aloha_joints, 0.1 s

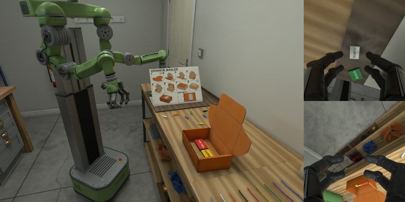R joints 1 -45 96 61 41 -120 -50, 478 -201 1060, 26 0 -97, 0 100 0, 39, tips 19 -28 131, 18 28 131, -18 28 131, -18 -28 130. L joints 46 -1 66 34 41 -121 143, 408 537 961, 0 0 -100, 84 -54 0, 50, tips 18 33 147, 18 -33 146, -18 -33 147, -18 33 146. Torso joints 829. Base. Camera 992 -854 1464, -41 81 -42, 90 44 -2
[0.803, -0.023, 1.143, 0.590, 0.723, -2.112, 2.487, 0.39, 0.018, 0.033, 0.147, 0.018, -0.033, 0.146, -0.018, -0.033, 0.147, -0.018, 0.033, 0.146, 0.012, -0.787, 1.681, 1.068, 0.718, -2.095, -0.866, 0.31, 0.019, -0.028, 0.131, 0.018, 0.028, 0.131, -0.018, 0.028, 0.131, -0.018, -0.028, 0.130, 0.829, 0.000, 0.000, 0.000]

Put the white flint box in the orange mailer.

[0.798, -0.023, 1.095, 0.599, 0.691, -2.055, 2.451, 0.39, 0.018, 0.033, 0.147, 0.018, -0.033, 0.147, -0.018, -0.033, 0.147, -0.018, 0.033, 0.147, 0.012, -0.786, 1.680, 1.067, 0.718, -2.095, -0.866, 0.31, 0.019, -0.028, 0.131, 0.018, 0.028, 0.131, -0.018, 0.028, 0.131, -0.018, -0.028, 0.130, 0.829, 0.000, 0.000, 0.000]
